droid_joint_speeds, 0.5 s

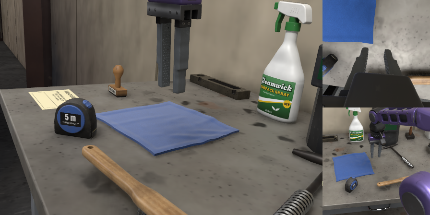R joints -18 26 14 83 -9 67 28, 506 256 130, 8 1 -100, 10 -100 0, 28. Torso joints 62. Camera 232 -172 249, 49 81 -30, 86 -50 8

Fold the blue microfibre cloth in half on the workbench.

[-0.06, 0.19, -0.02, 0.09, -0.11, -0.37, 0.01, 0.71, 0.000]
